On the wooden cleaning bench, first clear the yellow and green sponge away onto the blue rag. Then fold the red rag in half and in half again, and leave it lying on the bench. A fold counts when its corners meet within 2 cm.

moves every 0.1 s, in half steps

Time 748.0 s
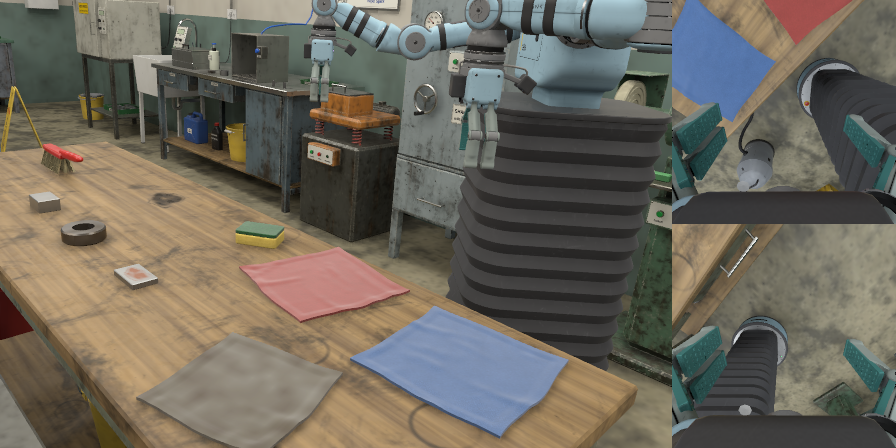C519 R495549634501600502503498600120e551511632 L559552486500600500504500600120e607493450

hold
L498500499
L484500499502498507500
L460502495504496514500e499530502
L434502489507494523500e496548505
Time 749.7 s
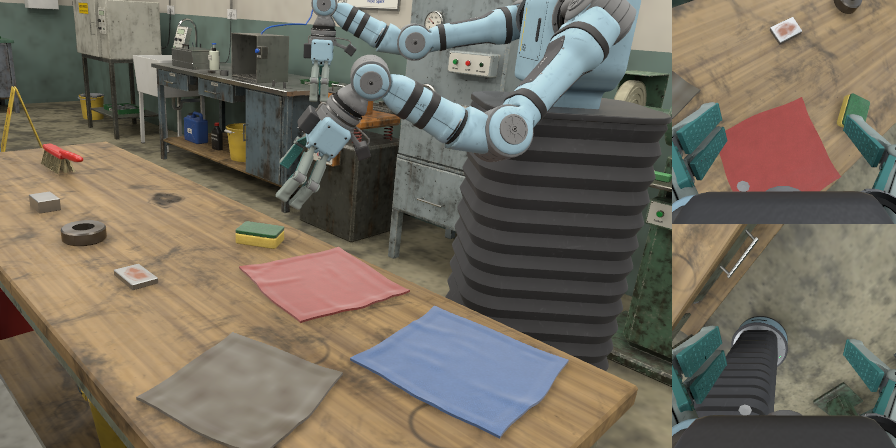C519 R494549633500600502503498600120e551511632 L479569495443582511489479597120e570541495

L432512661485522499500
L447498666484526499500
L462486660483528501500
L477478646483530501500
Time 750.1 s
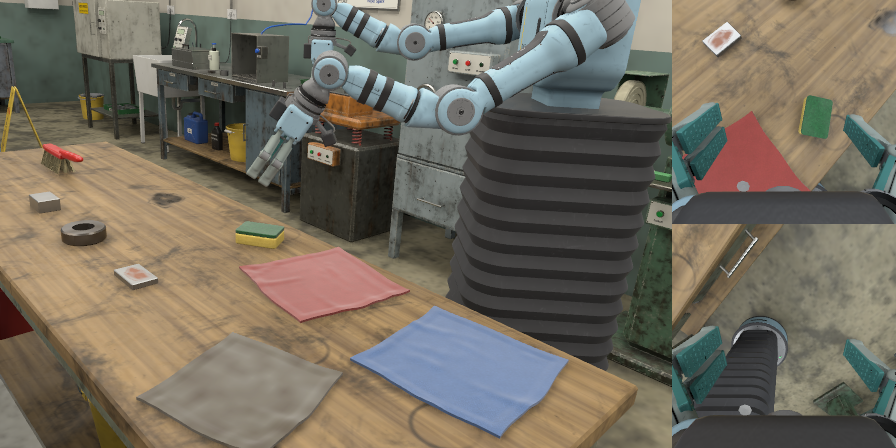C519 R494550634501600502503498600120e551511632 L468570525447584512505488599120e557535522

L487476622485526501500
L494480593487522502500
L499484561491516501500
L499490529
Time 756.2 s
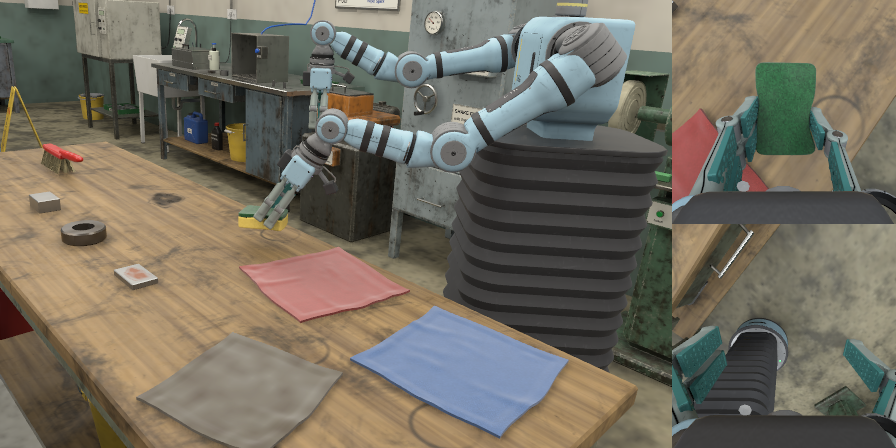C519 R494567634501600502503498600120e551528632 L472599542447585508515500599052e561556533

L549498417500466500500
L554496406500462500500
L556494401501460498500
L558494401501460498500
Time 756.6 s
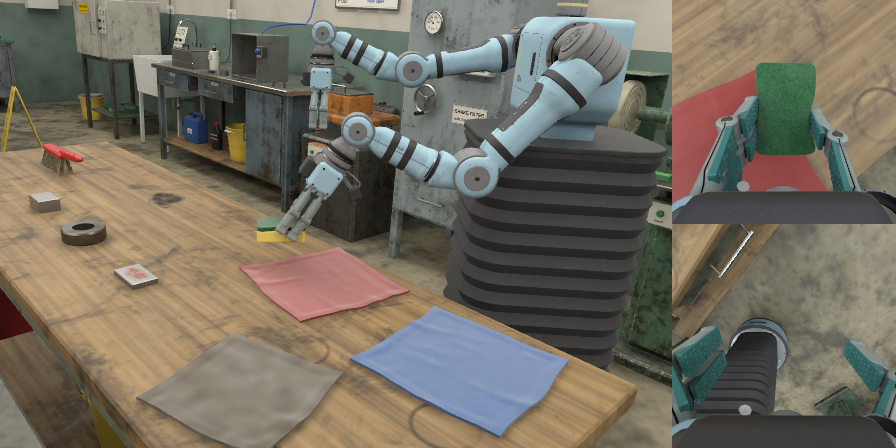C519 R495566634501600502503498600120e551528632 L484597521447584494487499599052e571567525

L561496400499458497500
L564496397499458497500
L566498397499458497500
L567500400499458497500
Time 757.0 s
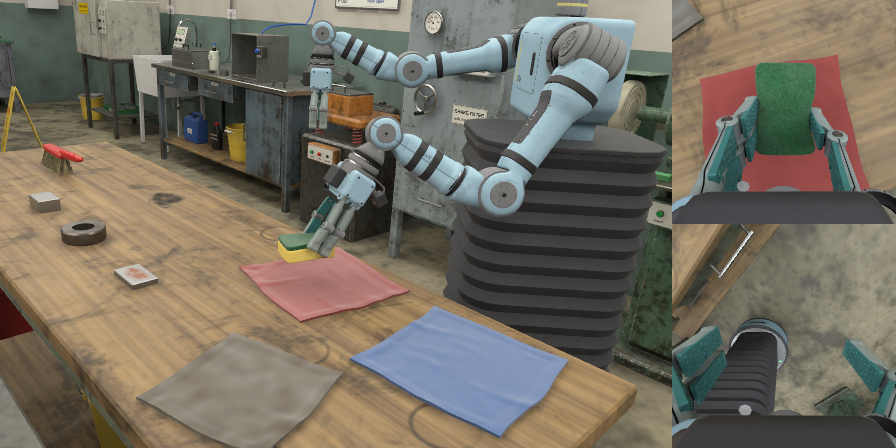C519 R495567634501600502503498600120e551528632 L496596502450585480461499592052e580572512

L569502399499458497500
L573500402499458497500
L575500407499460497500
L579502408499460497500
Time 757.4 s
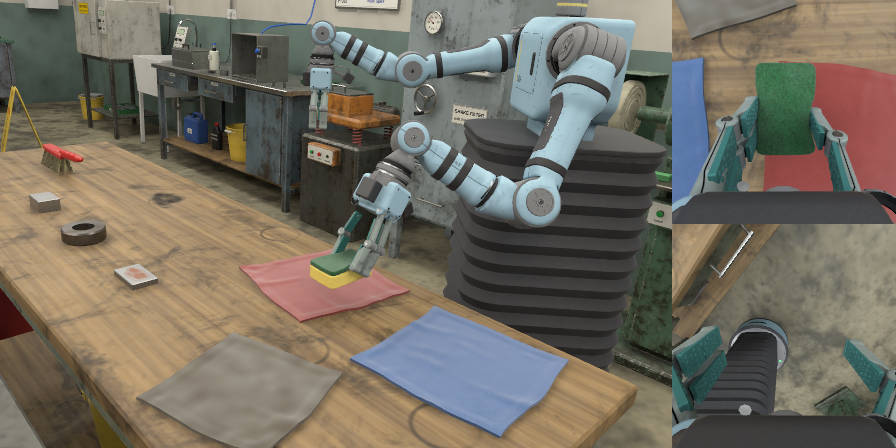C519 R495567634501600502503498600120e551528632 L514597478460585465432499574052e591572495

L580504413499460497500
L580504413498460499500
L581502413499460497500
L580502417499460497500
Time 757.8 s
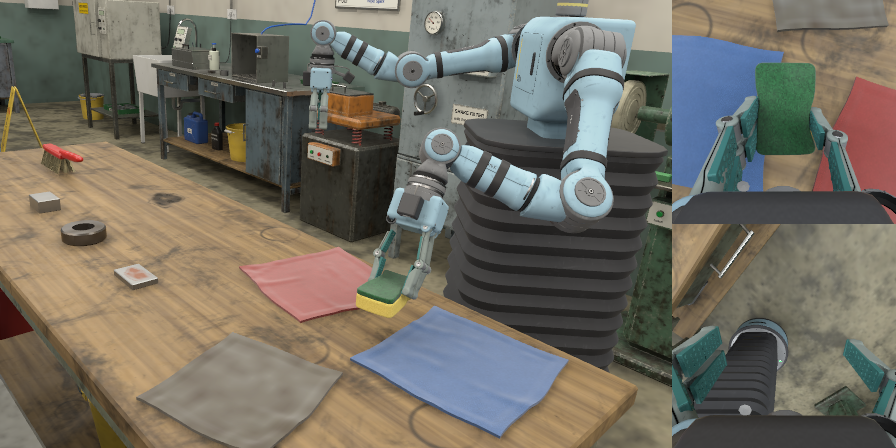C519 R495566634501600502503498600120e551528632 L530597461471585456416499554052e603564477

L577504420499462497500
L571508427501466498500
R500500500 L564516435501470498500
L549528453499478497500
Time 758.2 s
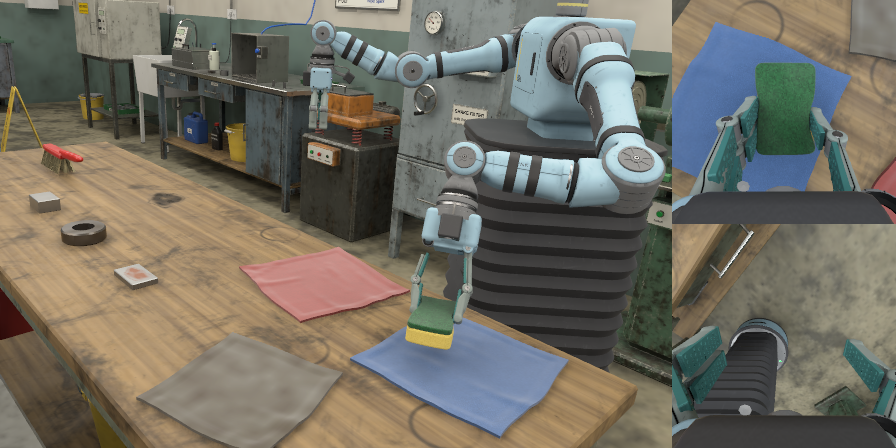C519 R495566634501600502503498600120e551528632 L546601444484585450404499529052e613550462

L533538471499486497500
L518542485
L506538496501496498536
L501522503500498500500
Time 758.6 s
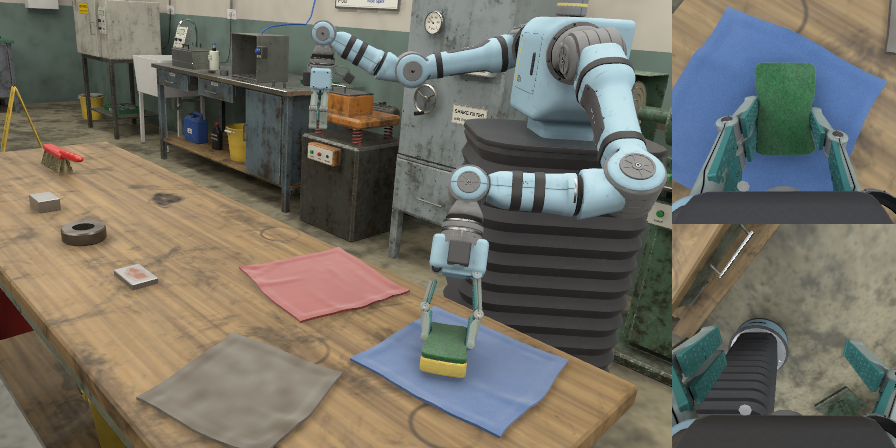C519 R495567634501600502503498600120e551528632 L550609441488585449403500524057e616553464

hold
hold
hold
hold
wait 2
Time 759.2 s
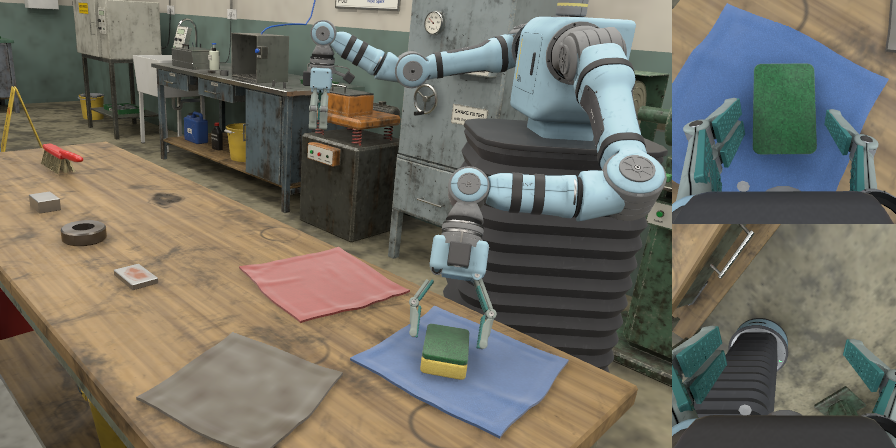C519 R495566634501600502503498600120e551528632 L550609441487585449403500524088e616553464

L497466503
L492436512499502502497
L480432535503508503500
L468444565507514504493
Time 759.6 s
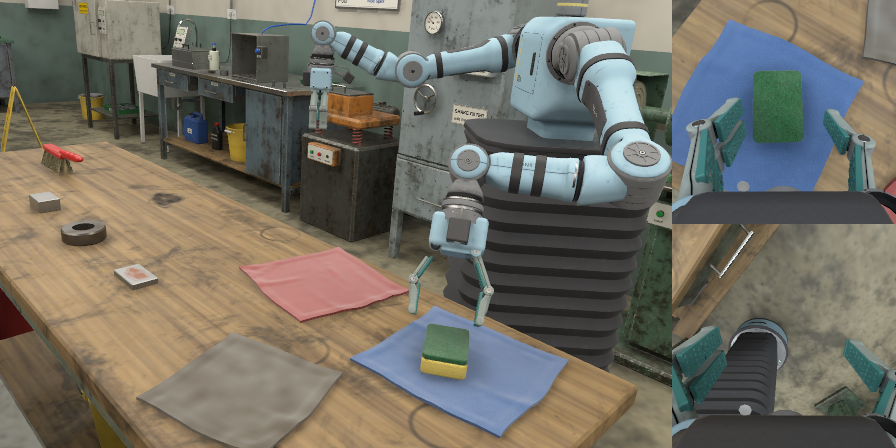C519 R495566633501600502503498600120e551528632 L548601444485585449403499525085e614547460

L462470591509522505500
L457498604509526505493
L451506610509526505500
L446506611509526503494
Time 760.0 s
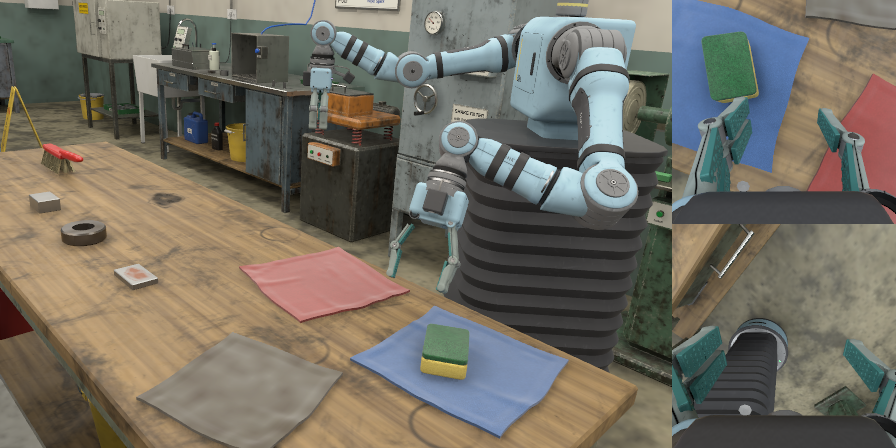C519 R495566634501600502503498600120e551528632 L540596464474587458409493541074e608563473

L448510611510528501500
L450512614510528501494
L451510615509526499500
L454508613507526498494
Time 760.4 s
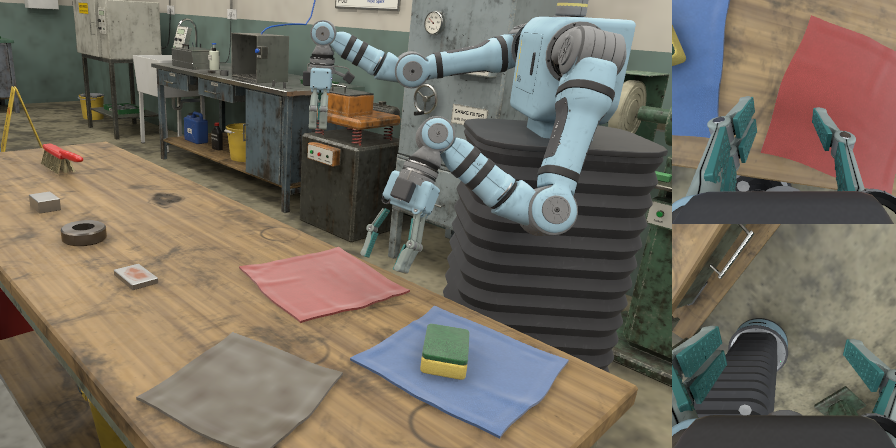C519 R495566634501600502503498600120e551528632 L527598491467590471420490560063e598576500

L451506615508526496500
L451506610508526494495
L453508611509526490500
L456508608511524487495
